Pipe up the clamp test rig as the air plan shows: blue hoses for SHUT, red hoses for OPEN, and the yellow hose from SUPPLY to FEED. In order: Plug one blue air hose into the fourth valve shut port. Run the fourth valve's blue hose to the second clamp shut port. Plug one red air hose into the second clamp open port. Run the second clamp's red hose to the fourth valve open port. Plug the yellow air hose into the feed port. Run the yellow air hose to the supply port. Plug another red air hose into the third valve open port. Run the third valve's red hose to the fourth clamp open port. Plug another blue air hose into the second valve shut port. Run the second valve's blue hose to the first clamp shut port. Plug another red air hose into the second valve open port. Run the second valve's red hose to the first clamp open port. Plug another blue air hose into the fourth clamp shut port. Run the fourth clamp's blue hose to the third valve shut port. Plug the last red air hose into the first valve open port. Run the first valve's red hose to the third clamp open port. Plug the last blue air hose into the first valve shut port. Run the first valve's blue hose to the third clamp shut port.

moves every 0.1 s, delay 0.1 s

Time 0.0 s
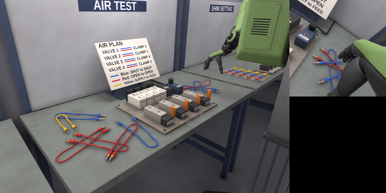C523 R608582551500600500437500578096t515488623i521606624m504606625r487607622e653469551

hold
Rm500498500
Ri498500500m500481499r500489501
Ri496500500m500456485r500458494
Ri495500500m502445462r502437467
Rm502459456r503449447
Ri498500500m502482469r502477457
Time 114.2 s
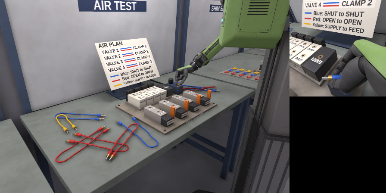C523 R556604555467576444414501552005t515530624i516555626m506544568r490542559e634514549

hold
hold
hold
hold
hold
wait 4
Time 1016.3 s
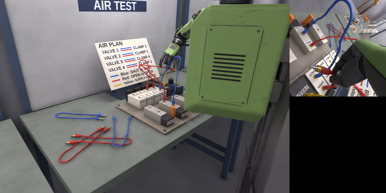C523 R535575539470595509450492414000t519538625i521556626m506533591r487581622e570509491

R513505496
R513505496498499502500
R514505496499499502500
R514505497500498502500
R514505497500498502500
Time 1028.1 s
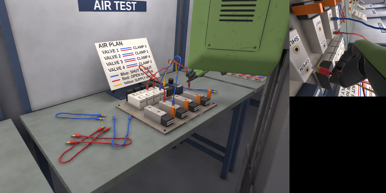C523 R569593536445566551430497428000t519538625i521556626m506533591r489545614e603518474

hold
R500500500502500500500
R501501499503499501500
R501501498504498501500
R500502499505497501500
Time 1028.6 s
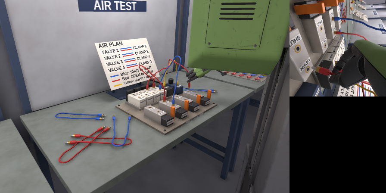C523 R569594536444564553431499428000t519538625i521556626m506533591r489545614e603518474

R500503499505497501500
R500503499505498501500
R501502499505498501500
R501501498505498501500
R500501498504499501500
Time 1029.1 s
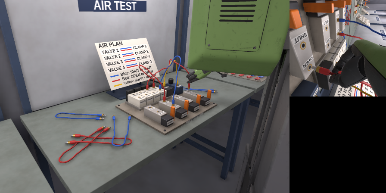C523 R569595536440557556434505425000t519538625i521556626m506533591r489545614e603520473

R500501499503499501500
R500501499503499500500
R500501499503499500500
hold
hold
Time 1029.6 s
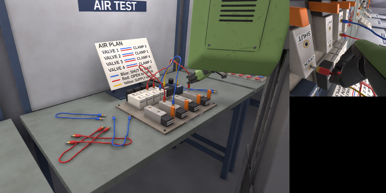C523 R569595535438553558436509424000t519538625i521556626m506533591r489545614e604521472

hold
R500500499500501500500
R500502499
R500503499500501500500
R500503499
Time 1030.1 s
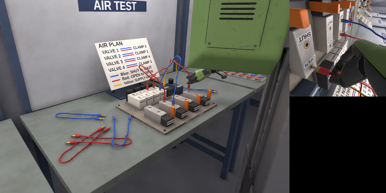C523 R569596535439553559435509424000t519538625i521556626m506533591r489545614e604521472

R499502500500501501500
R500502500
hold
hold
hold
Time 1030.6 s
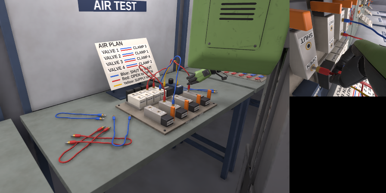C523 R569597535440553559434508425000t519538625i521556626m506533591r489545614e604522471

R500502500e500502501
R499506500e500506501
R500509500e500509500
R500507500
hold
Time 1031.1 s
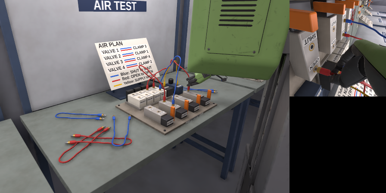C523 R569599535439553559434508425000t519538625i521555626m506533591r489545614e604524471

hold
hold
Rt501505498i500496498
hold
hold
hold
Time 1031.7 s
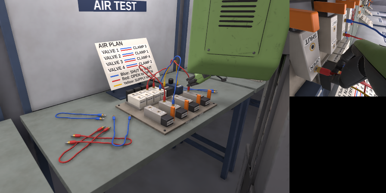C523 R569599535439553559434509425000t519538624i521555625m506533590r489545614e604525471

hold
hold
Ri500497499
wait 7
R500504500
R500508500e500507500
R501511500e500509500
R501510500i500495498
Rt503506499i500492497
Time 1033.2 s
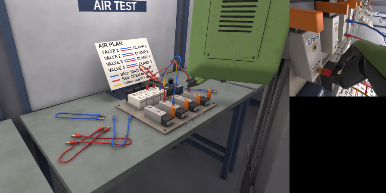C523 R569601535439553559435509425000t518538624i521555625m506533590r489545614e604527471

Rt506511497i500490495
Rt507515496i499488495
Rt508519494i498486494
Rt509522491
R501505500t510524489i499485493
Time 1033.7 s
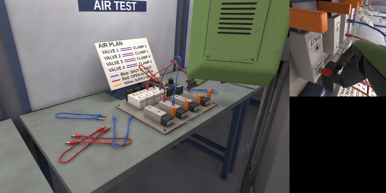C523 R569602535439553559434509425000t518539625i521555625m506533591r489545614e604528471

R501507500
R501508500
R502508499t503504498i501495499
Rt504506497i501493498
Rt505509496i500491497
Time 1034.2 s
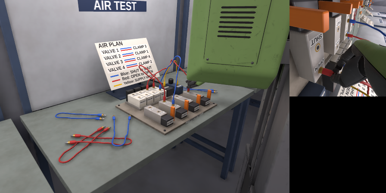C523 R568602535439552559435509425000t518540624i521555625m506533590r489545614e603529472

Rt507513495i499489496
Rt509517493i499487495
Rt509509495i499498498
Rt511503497i499508501
Rt512498497i498508500
R503507499t512495499i499508500
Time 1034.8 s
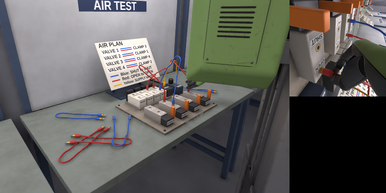C523 R568603535439553560434509425000t520537623i521558625m506532590r489544614e603529472

R501504499499500500500t509495500i500508500
Rt498495502i502504500
Rt492499502i501500500
R500500499t490502501i500496500r500499499
Rt493503501
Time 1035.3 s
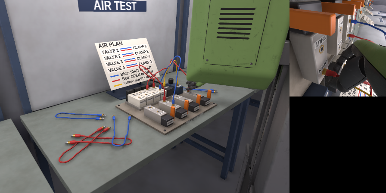C523 R569604535440553559434508425003t525531624i522565625m506533591r489545614e604530471

hold
hold
R500498499
R500493500t499501499e500493500
R500488500t499502499e500487500
R499487499e500487500
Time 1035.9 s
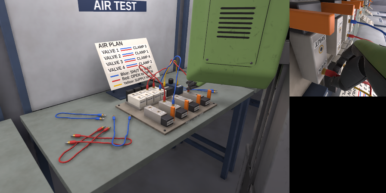C523 R569604535439554559434508425000t520533625i521562625m506533591r489545614e604529471

R500492498t500500501
hold
Rt500499500
hold
hold
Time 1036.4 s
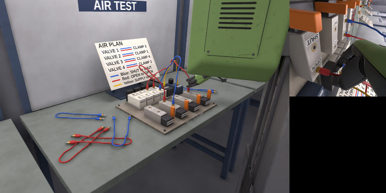C523 R569600535439553559434508425000t519534625i521562625m506533591r489545614e604525471

Rt500505500i500494500
Rt501509499i500492500
Ri500491499
hold
hold
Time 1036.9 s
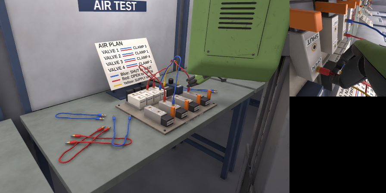C523 R569600535439553559434508425000t519538625i521556626m506533591r489545614e604525471

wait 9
R500497499e500497500
R500493499e500493500
R500490499e500490500
R500490499
hold
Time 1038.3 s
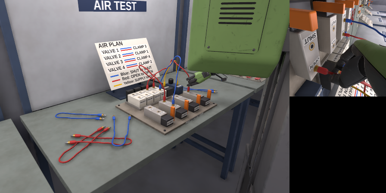C523 R569599535440554559434508425000t521538625i521556626m506533591r489545614e604523471

hold
hold
R500498499t498494500i500507500r499509506
Ri500508500r499513506
Rr500513505
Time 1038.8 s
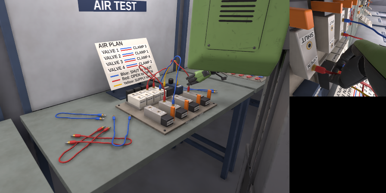C523 R569597535439553559435508425000t520536624i521559626m506533591r489550617e604523471

Ri500503500r500511502
Rr500511502
Rr499512501
Rr499512501
Rr499511500
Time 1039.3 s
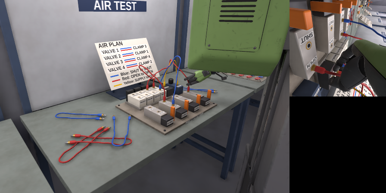C523 R569597535439553559434508425001t520532625i521564626m506533591r488569622e604522471

Rr500510500
Rr500506500
hold
hold
R502499498500500500500
R504498495500499500500
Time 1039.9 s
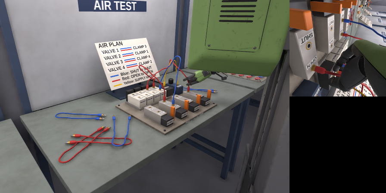C523 R569597535439553559434508425001t519532625i521564626m506533591r488581622e604522471

R507498493499499501500
R508498492499498501500
R511498491499497502500
R513496490498497502500
R512494488497496503500
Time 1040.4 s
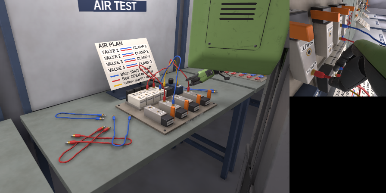C523 R573596531436553556437506423001t519532625i521564626m506533591r488581622e605522470

R509490487498494503500
R500484492500491503500
R490478498501488503500
R484475501502487502500
R482474503502487502500
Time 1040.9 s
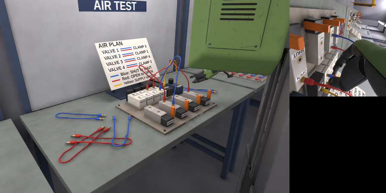C523 R575589526427550546448501415001t519532625i521564626m506533591r488581622e605520471

R482473502502488502500
R484474500502488502500
R485476499502488501500
R486478499502489501500
R487479500502490501500
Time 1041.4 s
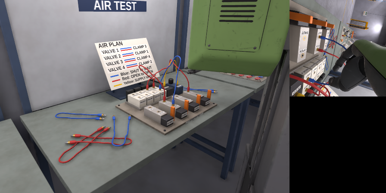C523 R565575527416547529469503405001t519532625i521564626m506533591r488581622e601512478

R489481500502491501500
R489482499502492501500
R490484499501493501500
R491486499501493501500
R492487500501494500500
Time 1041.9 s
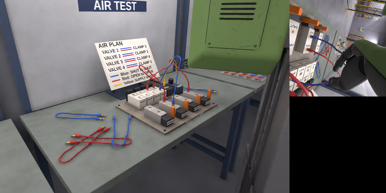C523 R559565526412545516485506401001t519532625i521564626m506533591r488581622e596504482

R493489500501495500500
R494491500501495500500
R495492499500496500500
R496493500500497501500
R498496500
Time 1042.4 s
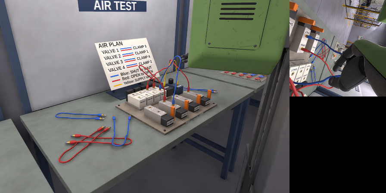C523 R555559526411544508495508400001t519532625i521564626m506533591r488581622e593501484

hold
hold
R500500499
hold
R500495499e500493500
R500487499e500485500
